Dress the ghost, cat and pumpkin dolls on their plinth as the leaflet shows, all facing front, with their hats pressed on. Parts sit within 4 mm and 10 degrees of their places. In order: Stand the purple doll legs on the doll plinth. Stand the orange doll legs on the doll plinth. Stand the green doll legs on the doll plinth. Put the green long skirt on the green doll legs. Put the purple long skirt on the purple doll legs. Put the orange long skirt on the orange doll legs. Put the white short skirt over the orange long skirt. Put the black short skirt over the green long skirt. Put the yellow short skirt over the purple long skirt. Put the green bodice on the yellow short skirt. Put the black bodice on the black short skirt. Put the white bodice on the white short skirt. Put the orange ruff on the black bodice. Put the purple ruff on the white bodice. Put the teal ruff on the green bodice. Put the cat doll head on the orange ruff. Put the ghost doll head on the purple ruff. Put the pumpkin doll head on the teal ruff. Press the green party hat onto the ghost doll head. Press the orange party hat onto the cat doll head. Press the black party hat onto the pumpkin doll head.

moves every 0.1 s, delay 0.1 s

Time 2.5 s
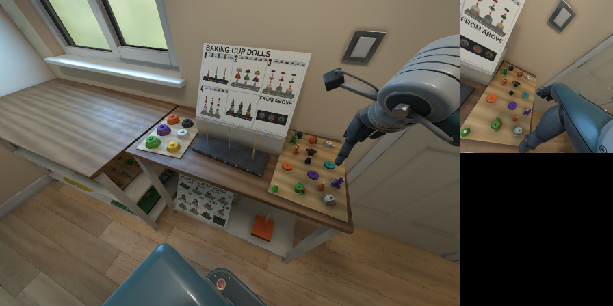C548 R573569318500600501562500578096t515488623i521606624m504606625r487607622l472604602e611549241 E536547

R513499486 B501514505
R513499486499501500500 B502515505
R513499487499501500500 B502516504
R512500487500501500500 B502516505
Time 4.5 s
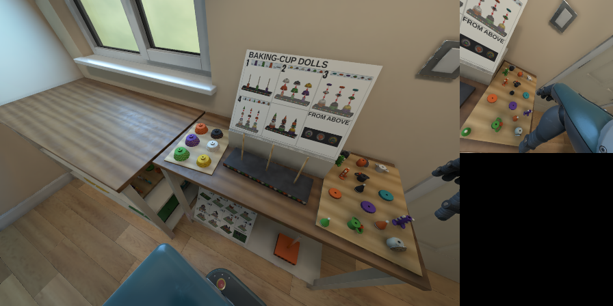C547 R605569286500600500568500573096t515488623i521606624m504606625r487607622l472604602e618554198 E536547

R514499483500501500500 B502517506
R514500483 B502517506
R513500484500501500500 B502518506
R513499484 B502517505
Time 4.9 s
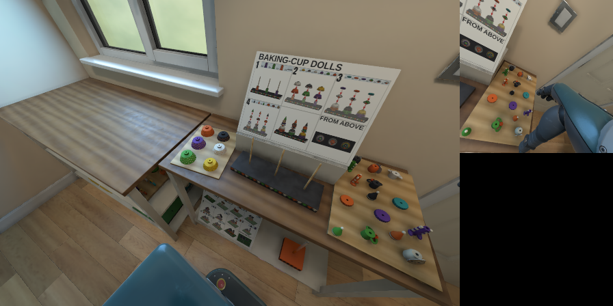C547 R611569279500600500569500572096t515488623i521606624m504606625r487607622l472604602e616554188 E536547

R512499484500502499500 B502517505
R513499484 B502517505
R512500484500501500500 B502517505
R512500485 B501516505
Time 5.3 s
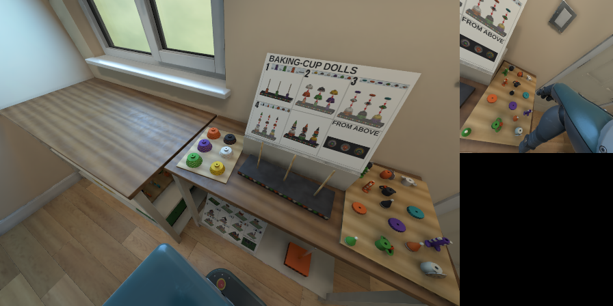C547 R618569272500600500571500571096t515488623i521606624m504606625r487607622l472604602e614555180 E536547

R512499485500501500500 B501515505
R511499485 B502515505
R511499485500501500500 B502515505
R511499486500501500500 B502515505
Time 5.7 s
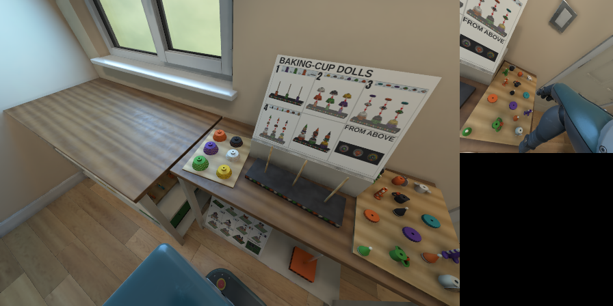C547 R623569266500600500571500570096t515488623i521606624m504606625r487607622l472604602e611555173 E536547

R510499486 B502515505
R509499486500501499500 B502514504
R509500487 B501513504
R509500487500501500500 B501513504
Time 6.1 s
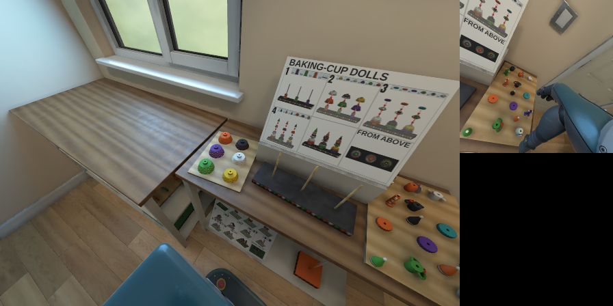C547 R628569260500600500572500569096t515488623i521606624m504606625r487607622l472604602e609555167 E536547

R509499487 B501513504
R508499489500501500500 B502512504
R508499489 B502511504
R508499489500501500500 B501511504
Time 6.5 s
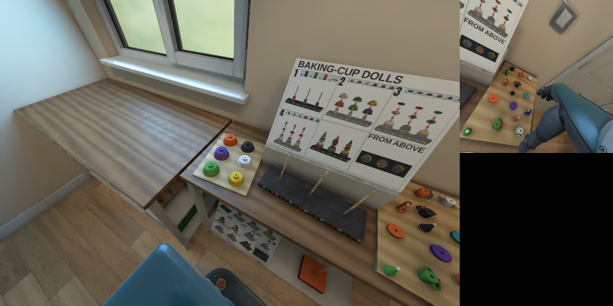C547 R633569255500600500573500568096t515488623i521606624m504606625r487607622l472604602e606555162 E536547

R507499489 B501511503
R505499490500501499500 B501510503
R506499491 B501509503
R506500491 B501508503
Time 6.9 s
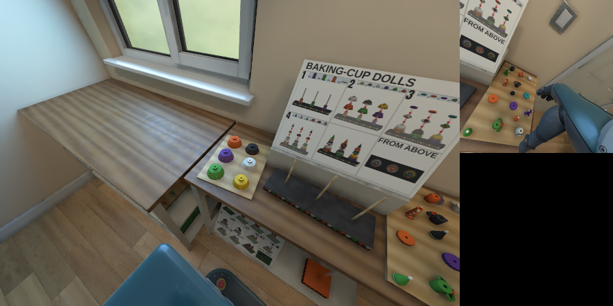C547 R636569250500600500574500567096t515488623i521606624m504606625r487607622l472604602e604554159 E536547

R505500491500501500500 B501508503
R504499492 B501508502
R503499494 B501507502
R503499494 B501506502
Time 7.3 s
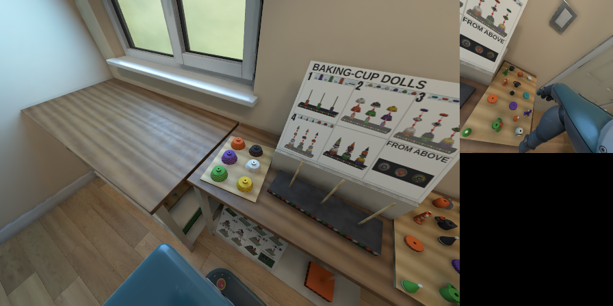C547 R639569246500600500575500566096t515488623i521606624m504606625r487607622l472604602e602554157 E536547

R503500494 B501506502
R503499495 B500505502
R502499496500501500500 B500504501
R501499496 B500503501
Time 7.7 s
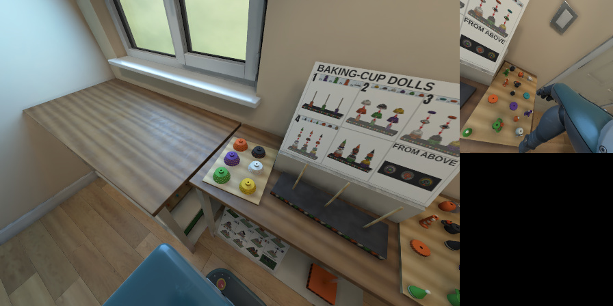C547 R641569244500600500575500566096t515488623i521606624m504606625r487607622l472604602e601554155 E536547

R501499496 B501503501
R500499498 B500502501
B500502500
R499499499
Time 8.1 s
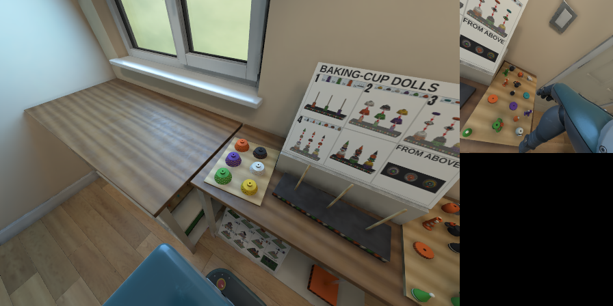C547 R642569243500600500575500566096t515488623i521606624m504606625r487607622l472604602e600554154 E536547

hold
hold
E499500
E485499
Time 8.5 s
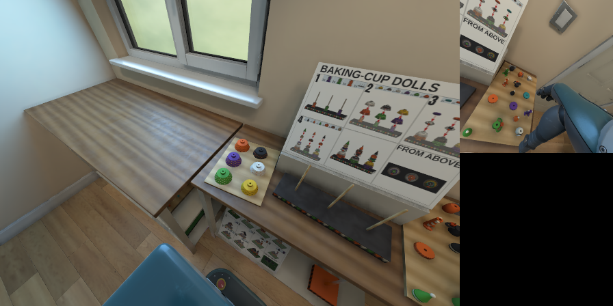C547 R642569243500600500575500566096t515488623i521606624m504606625r487607622l472604602e600554154 E536547

E457497
E423494
E392492
E373490
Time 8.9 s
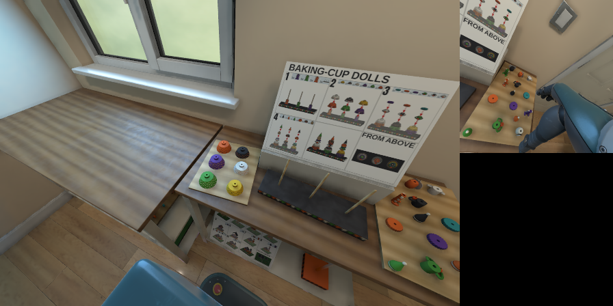C547 R637570270500600500561500579096t515488623i521606624m504606625r487607622l472604602e613554175 E525546

E368490
E380491
E406493
E442496
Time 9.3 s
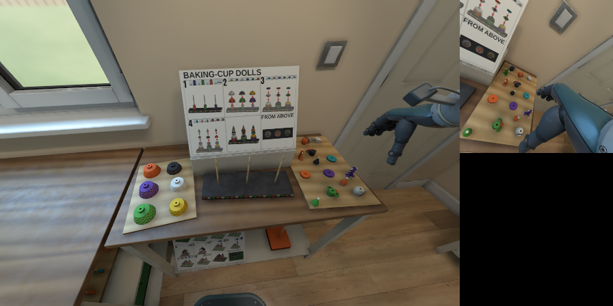C544 R596570334500600500511500599096t515488623i521606624m504606625r487607622l472604602e624555241 E494544

hold
hold
hold
hold
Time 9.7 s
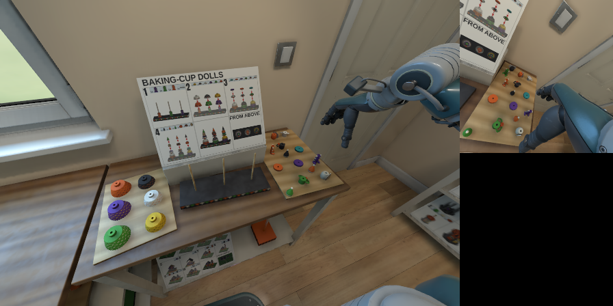C544 R580571347500600500497500600096t515488623i521606624m504606625r487607622l472604602e621555258 E486543

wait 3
Ri499500500m500493500r500499500
Ri497500500m500467494r500480501l501492504
Ri495500500m501445473r501448487l503463506
Rm502451457r502439457l507440486
Ri497500500m501475462r502461448l506449460
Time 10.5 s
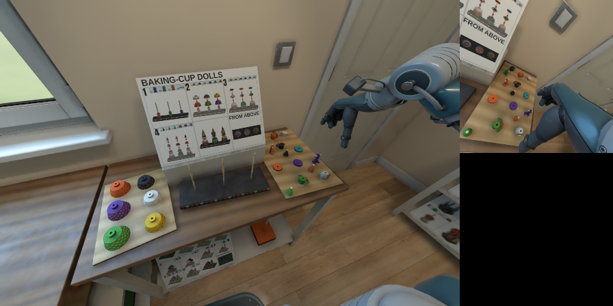C544 R580571347500600500497500600084t515488623i518605624m505569616r488579621l473589608e621555259 E486543

Rr502488463l506477456
Rm501498493r501499489l501497473
Rm501500495r500500498l500500490
R500500499t500501500i500499500r500500498l500501497
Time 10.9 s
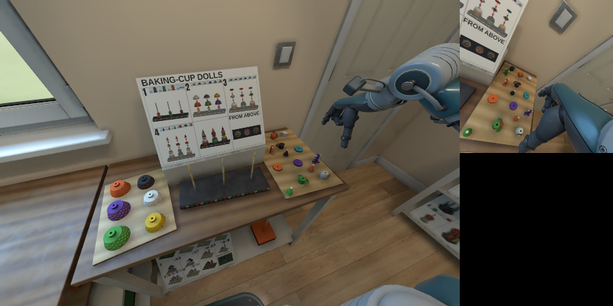C544 R580571347500600500497500600072t515488623i515605624m506544578r490540569l479539563e621555259 E486543

R501502501500501501500m500500498l500500498
R503506504500501502500t500502501i500496502r500500498l500500499
R506512509501502504500t500506502i500495502
R510518513501503506500t500507501i500493501
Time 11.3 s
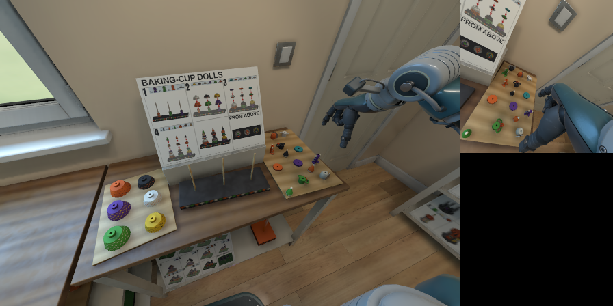C544 R580572348498600500497500600070t515489623i515604624m506544575r490540567l479539560e621555258 E486543

R514524517501504509500t500507500i500496500
R516527520501505510500t500506500i500496500
R517530521501505511500t500509500i500492500
R517531520501505511500t500507500i500489500
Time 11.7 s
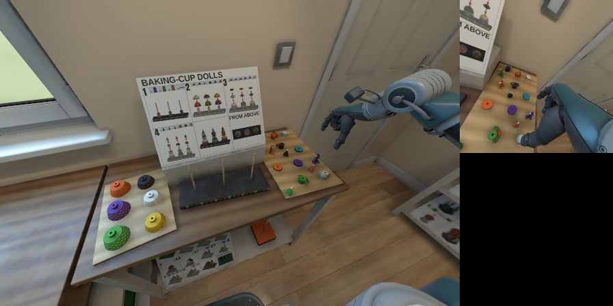C544 R586582356487599501503499600057t515498624i515596626m506543575r490540567l479539560e622555256 E486543

R517531520501506510500t500510500i500490500
R515531520501506510500t500511500i500490500
R513527518501504509500t500511500i500490500
R511521515501504507500t500509500i500496500
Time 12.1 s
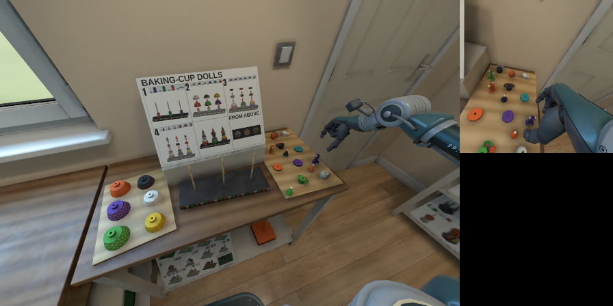C544 R592595365471596503511500599038t515510625i515583626m506543575r490540567l479539560e621555258 E486543

R507514509501503505500t500502500i500495500
R504508505501502503500t500502500
Ri500496499r500501499
R500500500t501511498i501489498m500500498r500500498l500500498
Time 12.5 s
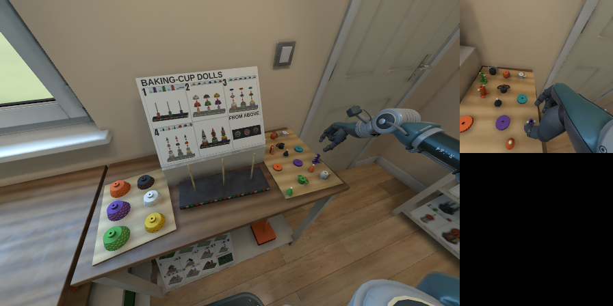C544 R596602370463593505515500599027t515517625i515575626m506543575r490540567l479539560e621556261 E486543

Rt500502500i500501500m500500499r500500499l501500500
Rm500500501l500500501
Ri499505501m500500501r500500501l500500501
hold
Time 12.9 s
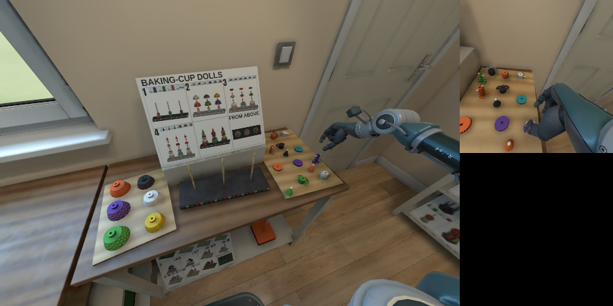C544 R596603370463593506515500599022t516521624i516573625m506543574r490540565l479539559e621556261 E486543

R498499498
R498498497
hold
hold
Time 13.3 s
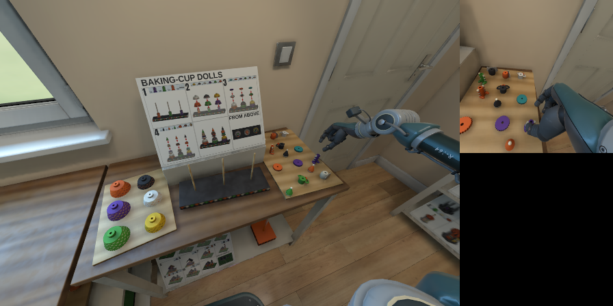C544 R596602370463593506515500599024t515520625i515574626m506543574r490540566l479539560e621556261 E486543

hold
R499503499
R500507499t500503500i500498500
R501513499t500502500
R501517499t500503500i500497500
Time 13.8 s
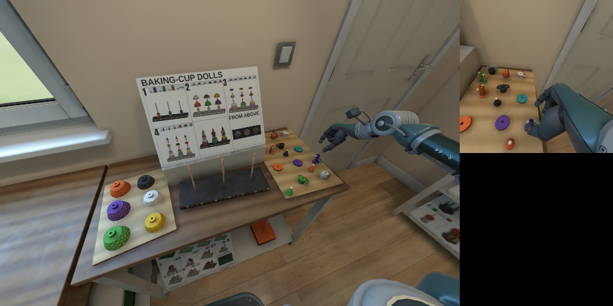C544 R596604370463593506515500599023t515520625i515574626m506543574r490540566l479539560e621556261 E486543

R500519499
R500518500501499501500i500498500
R500516500
R500514499500500500500
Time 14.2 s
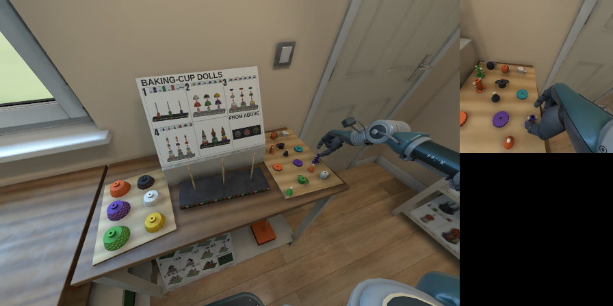C544 R596612370463593506515500599019t516523625i515571626m506543574r490540566l479539560e621557261 E486543

R500511498
R500508499
R499505500
R499504500
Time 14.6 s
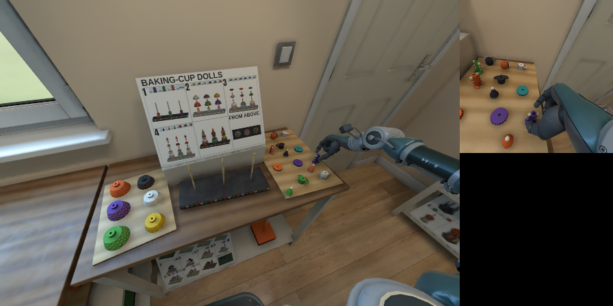C544 R597617370463593506515500599019t515523625i515571626m506543574r490540566l479539560e620557262 E486543

hold
hold
hold
hold
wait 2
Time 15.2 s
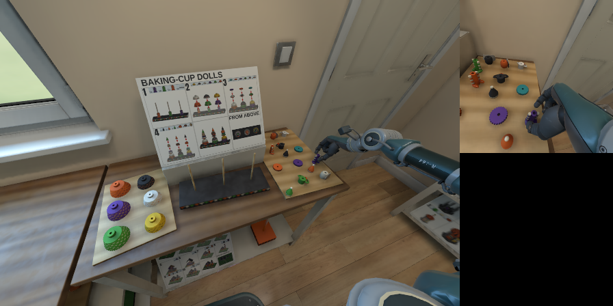C544 R597618371463593506515500599019t515523625i515571626m506543574r490540566l479539560e620557263 E486543

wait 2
R499500499t500502499i500497499
R499502500t500506499i501493499m500500498r500501498l500500499
Rt500502500i500497500m499500500r500501500l501500500
Rt499503500i499497500m500500501
Rt499503500i499497500r500500501
